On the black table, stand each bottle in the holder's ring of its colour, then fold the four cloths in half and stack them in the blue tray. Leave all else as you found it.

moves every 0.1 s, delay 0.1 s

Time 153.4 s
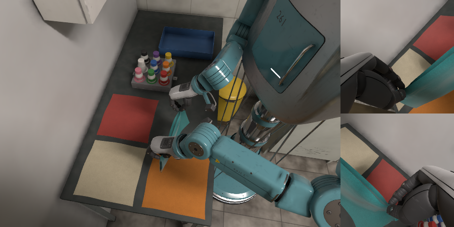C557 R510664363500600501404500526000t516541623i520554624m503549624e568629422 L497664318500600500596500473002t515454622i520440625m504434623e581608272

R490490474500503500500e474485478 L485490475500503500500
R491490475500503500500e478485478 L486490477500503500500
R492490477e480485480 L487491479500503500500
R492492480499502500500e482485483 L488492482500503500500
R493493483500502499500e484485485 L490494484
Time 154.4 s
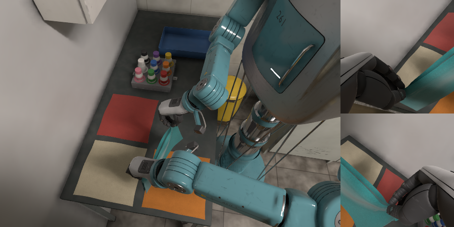C557 R503657344501600500406501535000t516541623i520554624m503549624e549615405 L486657300500600500594500466002t515454622i520440625m504434623e575598267

R499499498 L499499498
hold
R500500500
hold
hold
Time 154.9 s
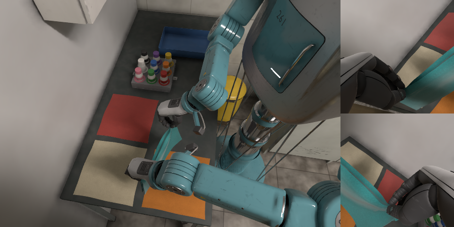C557 R502656343501600500406501535000t516541623i520554624m503549624e548614404 L485656299500600500594500465002t515454622i520440625m504434623e575598267

hold
hold
hold
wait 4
R500499500
R500499500500501501500e498504499 L500499500e499502497
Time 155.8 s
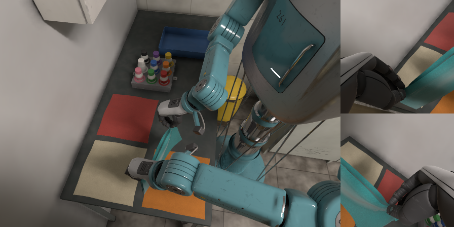C557 R502656343501600500406501535000t516541623i520554624m503549624e548614404 L485656299500600500594500465002t515454622i520440625m504434623e575598267

Re497509499 Le499506495
Re496513499 Le500509495
Re495514499 L500499500e500511495
Re495515498 Le499512494
Re494516497 Le499512494
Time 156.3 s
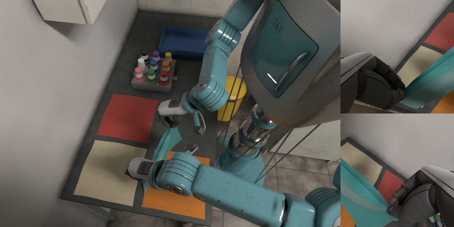C557 R502656343500600500406500535000t516541623i520554624m503549624e546618404 L485656299500600500594500465002t515454622i520440625m504434623e575601265

Re494515497 Le498512494
Re495514497 Le498512495
R500500500e495513497 L500500500e498511496
Re496510497 Le499509497
R500501500501500499500 L500501500
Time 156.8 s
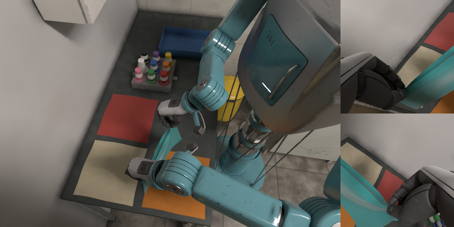C557 R502656343500600500406500535000t516541623i520554624m503549624e543626403 L485656299500600500594500465002t515454622i520440625m504434623e574607262

Re499503498 Le499503499
hold
hold
hold
hold
